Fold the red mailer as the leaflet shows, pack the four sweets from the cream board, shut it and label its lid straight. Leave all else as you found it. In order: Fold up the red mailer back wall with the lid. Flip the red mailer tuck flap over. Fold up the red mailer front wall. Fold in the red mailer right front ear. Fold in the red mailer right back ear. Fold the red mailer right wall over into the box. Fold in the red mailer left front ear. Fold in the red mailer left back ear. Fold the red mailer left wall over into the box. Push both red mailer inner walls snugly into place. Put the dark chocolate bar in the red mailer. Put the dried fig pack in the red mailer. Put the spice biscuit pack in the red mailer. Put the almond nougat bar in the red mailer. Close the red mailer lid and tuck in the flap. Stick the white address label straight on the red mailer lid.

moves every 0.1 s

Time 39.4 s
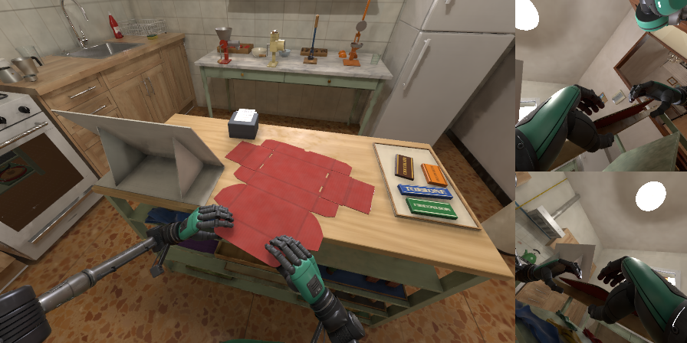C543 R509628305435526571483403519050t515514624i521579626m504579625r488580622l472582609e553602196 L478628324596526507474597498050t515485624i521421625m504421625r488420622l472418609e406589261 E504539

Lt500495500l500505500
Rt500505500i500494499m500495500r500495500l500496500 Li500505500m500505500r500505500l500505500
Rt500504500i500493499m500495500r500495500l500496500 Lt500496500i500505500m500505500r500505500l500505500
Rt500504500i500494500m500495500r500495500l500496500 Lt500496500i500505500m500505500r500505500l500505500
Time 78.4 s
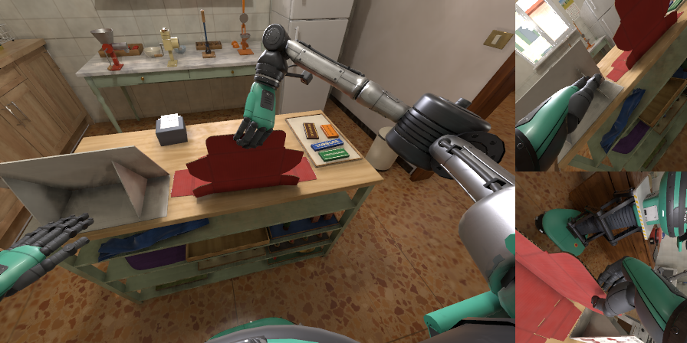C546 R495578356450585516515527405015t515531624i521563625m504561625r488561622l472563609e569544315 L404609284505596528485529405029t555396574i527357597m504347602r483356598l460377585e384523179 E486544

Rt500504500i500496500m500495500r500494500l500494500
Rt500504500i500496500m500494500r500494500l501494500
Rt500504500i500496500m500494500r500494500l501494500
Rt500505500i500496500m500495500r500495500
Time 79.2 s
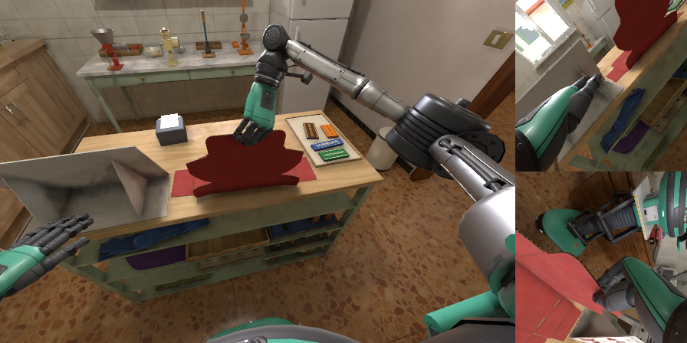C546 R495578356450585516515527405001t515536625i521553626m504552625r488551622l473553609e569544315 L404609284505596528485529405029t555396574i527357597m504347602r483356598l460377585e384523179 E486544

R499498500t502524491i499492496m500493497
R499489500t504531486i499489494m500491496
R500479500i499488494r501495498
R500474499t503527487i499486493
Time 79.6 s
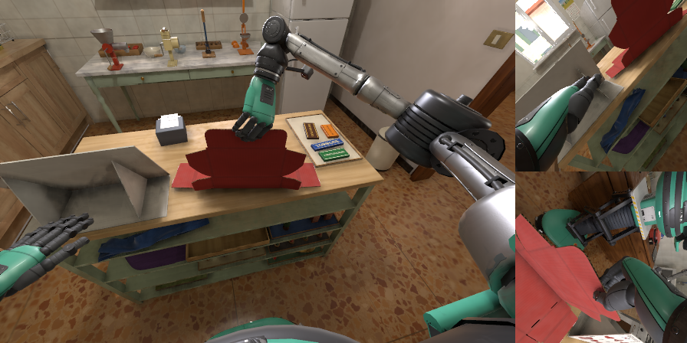C546 R495574356450585516515527405000t516541624i520554625m503551625r487548622l473549609e568543315 L404609284505596528485529405029t555396574i527357597m504347602r483356598l460377585e384523179 E486544

R500473499
R500472500t502526488i500484493e497485502
R500472500e496484502
R500472500r499500500e496485501
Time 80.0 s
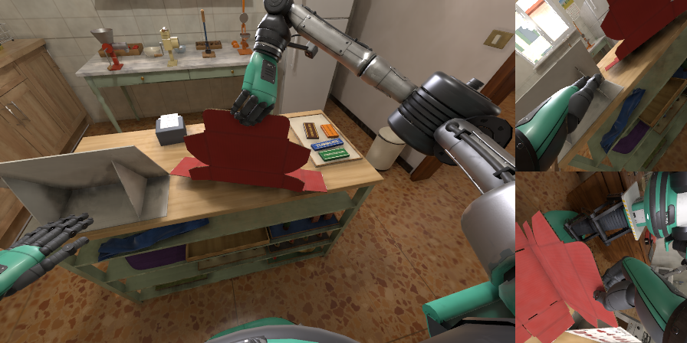C546 R495562356450585516515527405000t516541624i519555625m503550625r488546621l473549609e567537316 L404609284505596528485529405029t555396574i527357597m504347602r483356598l460377585e384523179 E486544

R500473499500502500500e498484501
R499480496500508500500e507486499
R498487493500516500500e514492498
R498493492500519500500t501525488r501499500e519500495
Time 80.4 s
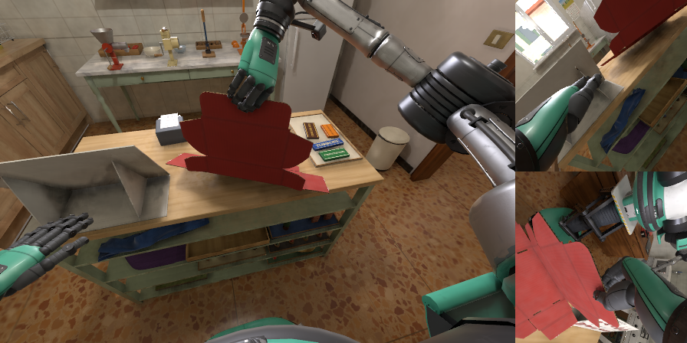C546 R494553355453586522504527404000t516541624i519555625m503550625r487546621l473549609e569531316 L404608284505596528485529405029t555396574i527357597m504347602r483356598l460377585e385523179 E486544

R498497492500520501500e519504495
R497499492500520501500e520502494
R497500492500521500500e517502495
R497500493500521500500e513505496
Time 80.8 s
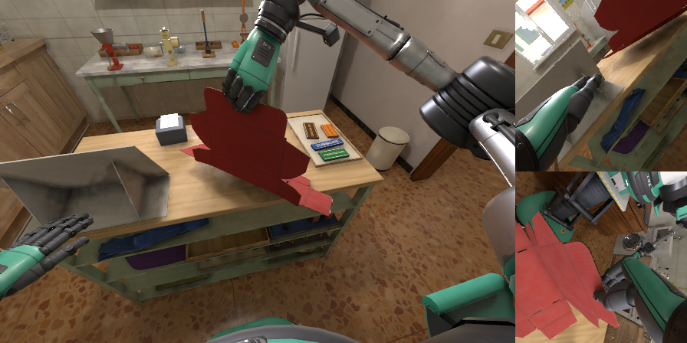C546 R493553352462585535475527407000t516541624i519555625m503550625r488546621l473549609e577532314 L404608284505596528485529405029t555396574i527357597m504347602r483356598l460377585e384523179 E486544

R497499494500520501500t500525488m502491495
R498499495500520501500
R498499495500520500500
R497500496500520500500
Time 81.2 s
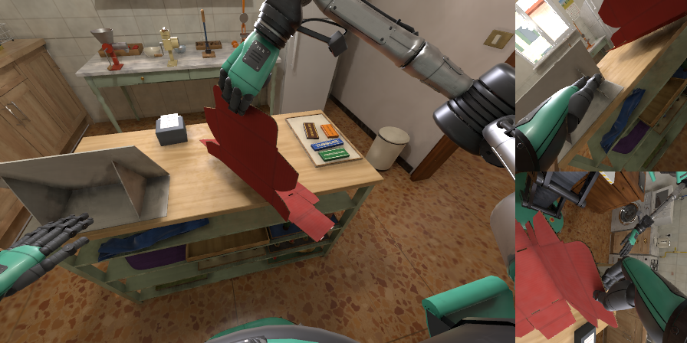C546 R493553350474585545448527419000t517541624i519555625m506550625r488545621l473549609e582534312 L404609284505596528485529405029t555396574i527357597m504347602r483356598l460377585e384523179 E486544

R497500497500520500500
R498499497500520500500
R499499498501520500500
R499500500501521500500
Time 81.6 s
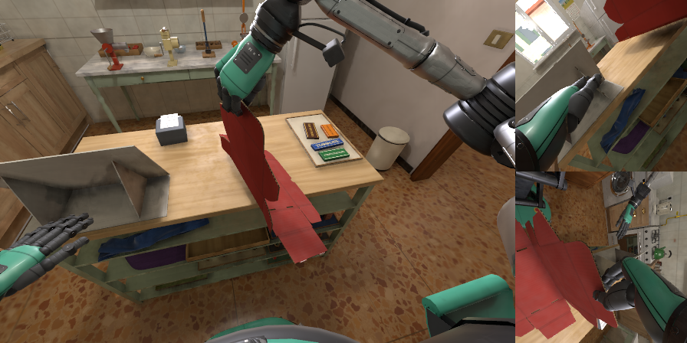C546 R492553349488585551426527438000t517541624i519555625m506550625r488545621l473549609e584533311 L404609284505596528485529405029t555396574i527357597m504347602r483356598l460377585e385523179 E486544

R499500501500521500500t498525488
R499499501500520500500e502493499
R499499502500520500500
R500499504500520500500
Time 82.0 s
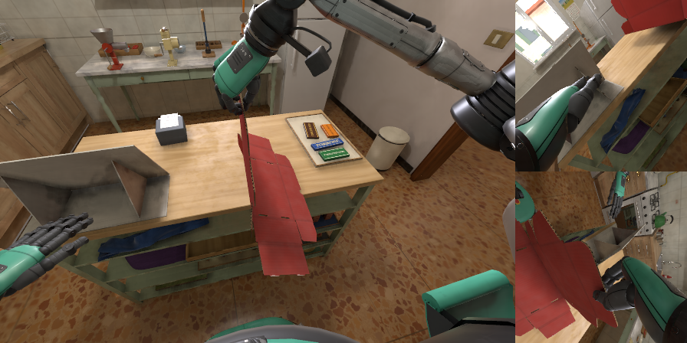C546 R492553350504585552411527463000t517541624i519555625m506550625r488545621l473549609e585530311 L404608284505596528485529405029t555396574i527357597m504347602r483356598l460377585e385523179 E486544

R500499505500520500500
R501499507501520500500
R501499508501520500500
R502499510500521500500
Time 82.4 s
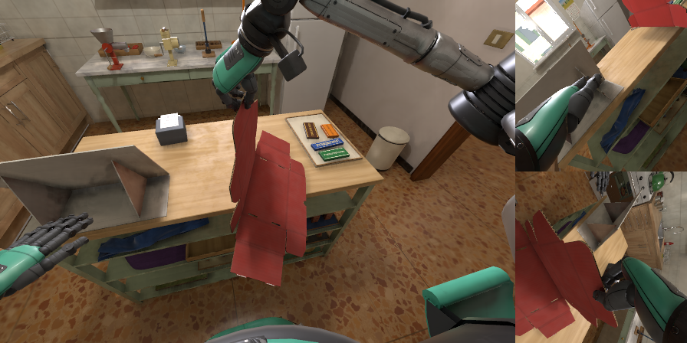C546 R493553353519585549404527492000t517541624i519555625m506550625r488545621l473549609e583528311 L404608284505596528485529405029t555396574i527357597m504347602r483356598l460377585e385523179 E486544

R502499511500521500500
R502500512500520500500t498524489m499491495e490491503
R503499514501520500500
R506499521501520500500
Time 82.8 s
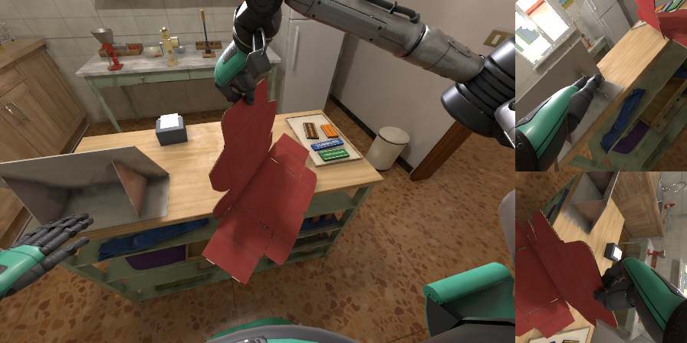C546 R495553358533585540406527521000t516541624i519555625m505550625r488545621l473549609e579526313 L404609284505596528485529405029t555396574i527357597m504347602r483356598l460377585e384523179 E486544

R508500527500519499500
R509500531500518499500
R509499531501518500500
R508499526501519500500
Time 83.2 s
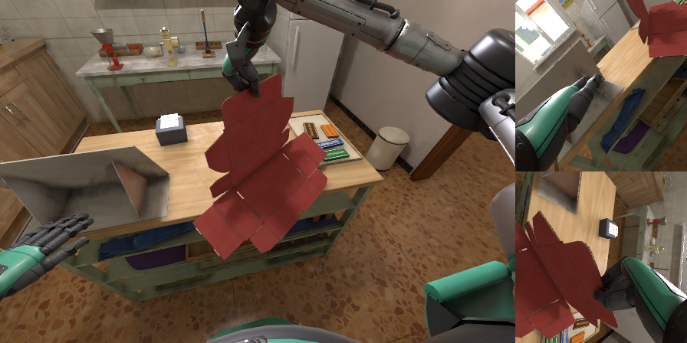C546 R499553370543585529416527547000t516541624i519555625m504550625r488545621l473549609e574525314 L404609284505596528485529405029t555396574i527357597m504347602r483356598l460377585e384523179 E486544

R506499520500520500500
R505500518500520500500t497524489r500499499
R505499519501520500500
R506499520501520499500
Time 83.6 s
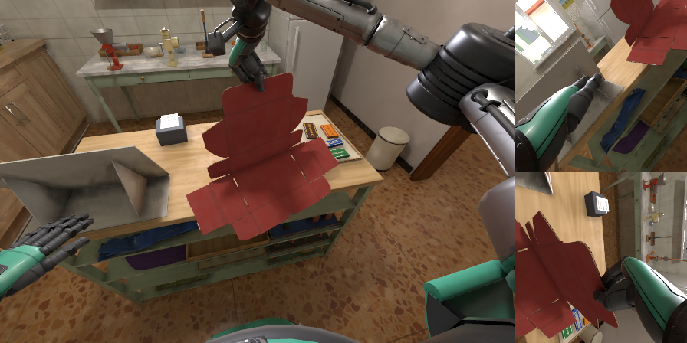C546 R502553379550585515433527570000t516541624i519555625m504550625r488545621l473549609e566523316 L404609284504596528485529405029t555396574i527357597m504347602r483356598l460377585e384523179 E486544

R506499521500520499500
R507500522500520500500
R508500523501520500500
R508499523501519500500
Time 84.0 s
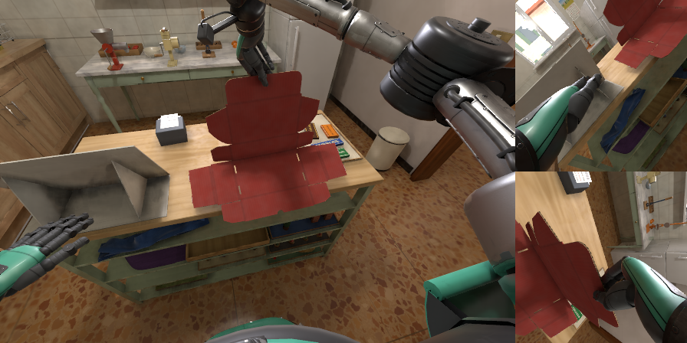C546 R505553388552585499457527586000t516541624i519555625m504550625r488545620l473549609e556522317 L404609284504596528485529405029t555396574i527357597m504347602r483356598l460377585e384523179 E486544

R506499520500516500500
R504499512500509499500
R501499504501503499500
hold
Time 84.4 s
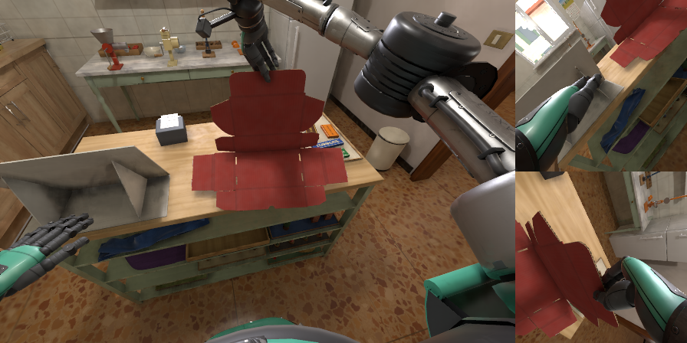C546 R507553393552585491472527592000t516541624i519555625m504550625r488545620l473549609e547521316 L404609284505596528485529405029t555396574i527357597m504347602r483356598l460377585e385523179 E486544

Rt496524489i501483493
R501500500
Ri499485493
Rt496527487i496492496r501497499
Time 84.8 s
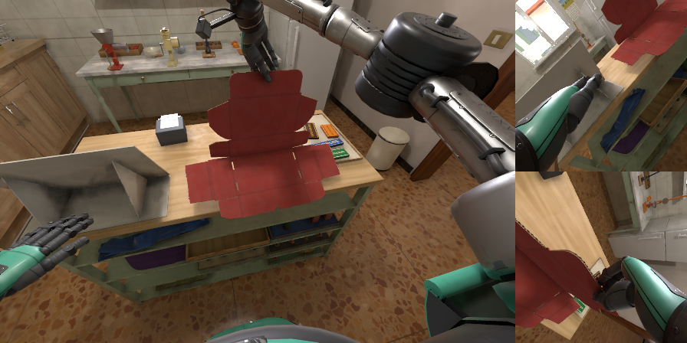C546 R507553393552585492471526592000t516539625i524552625m504550625r487548621l473549609e548521316 L404609284505596528485529405029t555396574i527357597m504347602r483356598l460377585e384523179 E486544

R500500500
Rt497526488i499488495r501496498
Ri499485494r501498499
hold
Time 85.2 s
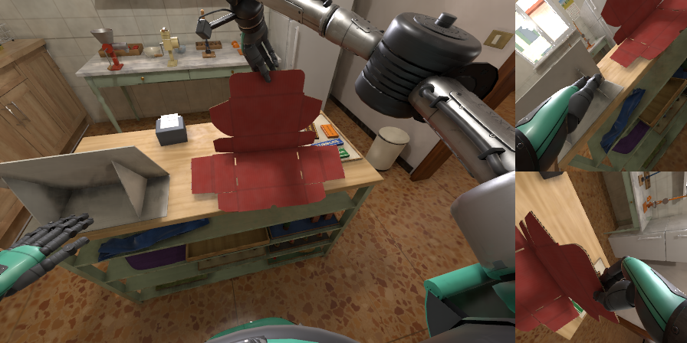C546 R507553393552585492471526592000t515540624i522554625m504550625r488546621l473549609e548521316 L404609284505596528485529405029t555396574i527357597m504347602r483356598l460377585e384523179 E486544

Ri498487494r501498499
R501505498e505499501
R501514496
R502521494499499500500
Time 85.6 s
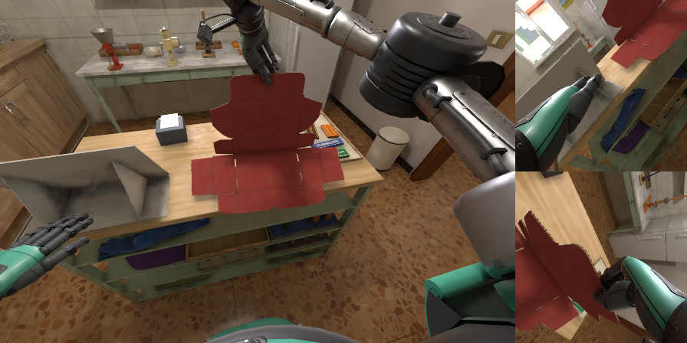C546 R507556392552585492471526592000t515540624i521554625m504550625r488546621l473549609e550522317 L404608284505596528485529405029t555396574i527357597m504347602r483356598l460377585e385523179 E486544

R502524493
R501525494500499500500
R500523496500498500500
R499522498
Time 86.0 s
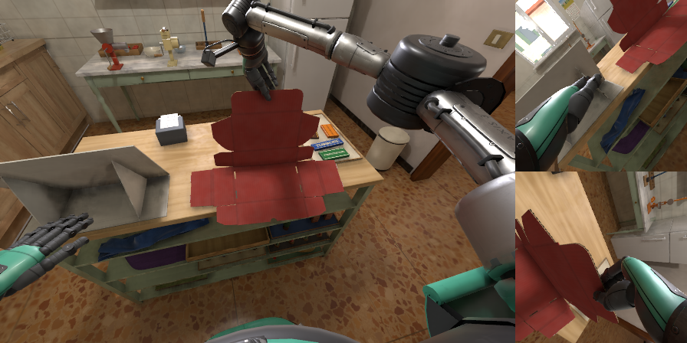C546 R507566390552585493469527591000t515540624i521554625m504550625r488546621l473549609e554527317 L404608284505596528485529405029t555396574i527357597m504347602r483356598l460377585e384523179 E486544

R499521499500498500500
R499519501500498500500
R499517503500498500500
R498514504
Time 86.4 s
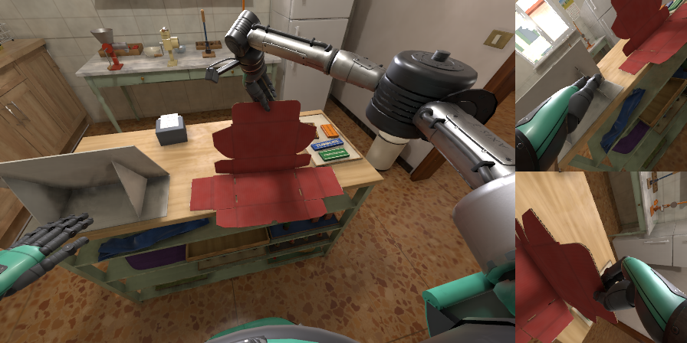C546 R507575391552585494467527590000t515540624i521554625m504550625r488546621l473549609e555531318 L404608284505596528485529405029t555396574i527357597m504347602r483356598l460377585e384523179 E486544

R498512505500498500500
R498509504
hold
hold
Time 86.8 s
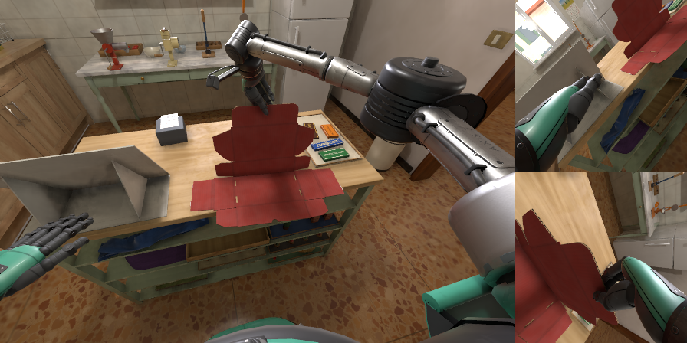C546 R506578392553585495465527590000t515540624i521554625m504550625r488546621l473549609e554532318 L404608284505596528485529405029t555396574i527357597m504347602r483356598l460377585e384523179 E486544

hold
hold
R500498495500498500500
R500494488500495500500e516494499
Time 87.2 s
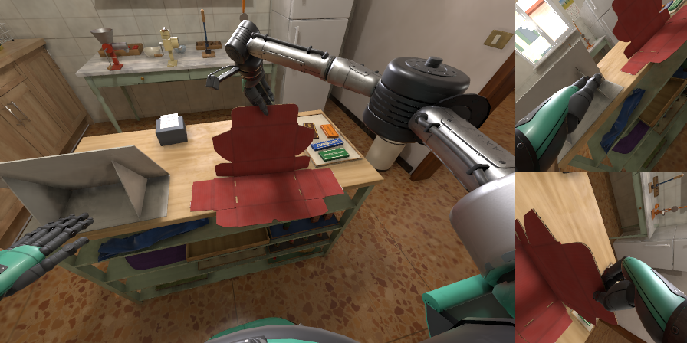C546 R506578391553585496463527589000t515540624i521554625m504550625r488546621l473549609e555532318 L404609284505596528485529405029t555396574i527357597m504347602r483356598l460377585e385523179 E486544

R500494484500493500500
R501497484500493500500
R501503488499495500500
R500506493t498524489i499486494r500497498
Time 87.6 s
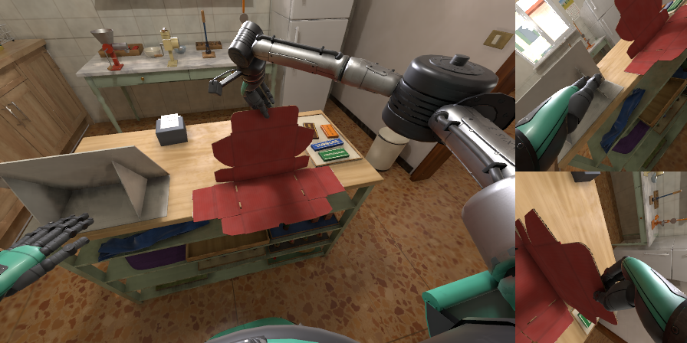C546 R506577386553585501456527586000t515540624i521554625m504550625r488546621l473549609e562532317 L404609284505596528485529405029t555396574i527357597m504347602r483356598l460377585e384523179 E486544

R500506498
hold
hold
hold
R503499496500502500500
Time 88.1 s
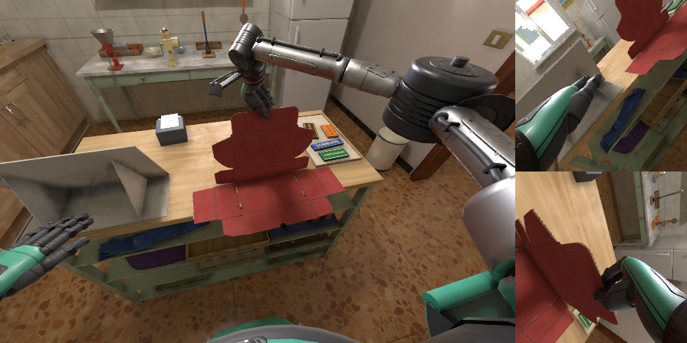C546 R506578385553585500456527586000t515540624i521554625m504550625r488546620l473549609e562532317 L404609284505596528485529405029t555396574i527357597m504347602r483356598l460377585e384523179 E486544

R505496494500504500500
R505499495500504500500
R503504496500503500500
R502505498
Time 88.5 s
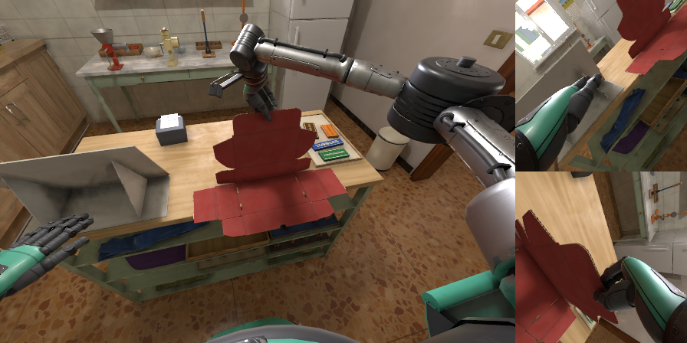C546 R508578383552585498460526588000t515540624i521554625m504550625r488546620l473549609e564532317 L404609284505596528485529405029t555396574i527357597m504347602r483356598l460377585e384523179 E486544

R501503499
hold
R501503500499500500500
R500500501500500500500
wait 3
R500500500
hold
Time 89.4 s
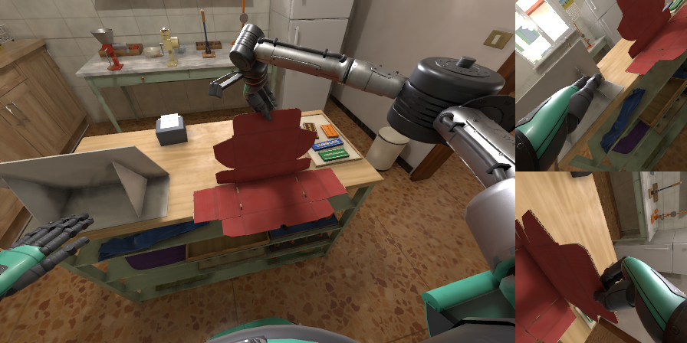C546 R508578383552585498460526588000t515540624i522554625m504550625r488546620l473549609e564532317 L404609284505596528485529405029t555396574i527357597m504347602r483356598l460377585e384523179 E486544

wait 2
Rt499523490i499487495 L501500501
Rt499512496i499494498m500496498r500499499 L506504505497501501500
Rt499500500i499500500m500501500r500501500 L511508510494502501500
Rt500499500i500501500l500501500 L516512515491503502500
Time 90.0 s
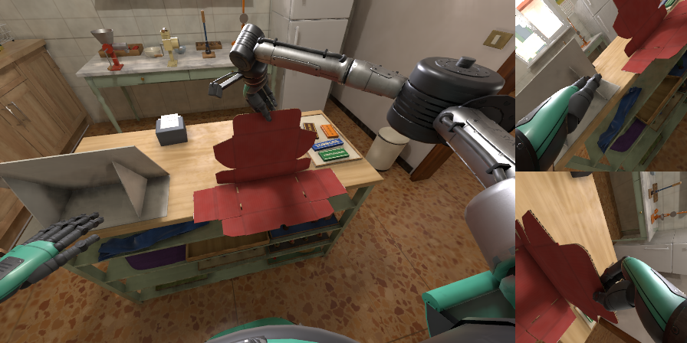C546 R508578383552585498460526588000t515538625i521555625m504551625r488547620l473549609e564532317 L407611287504597522483523404029t555396574i527357597m504347602r483356598l460377585e382524184 E486544

Rt500499500i500502500m500502500r500502500l500502500 L520515519489504503500
Rt500499500i500502500m500502500r500503500l500503500 L523517521488504503500
Rt499497500i500503500m500503500r500504500l500504500 L524517521488504503500
Rt499491499i500509500m500511500r500514501l499513500 L524516521488504503500
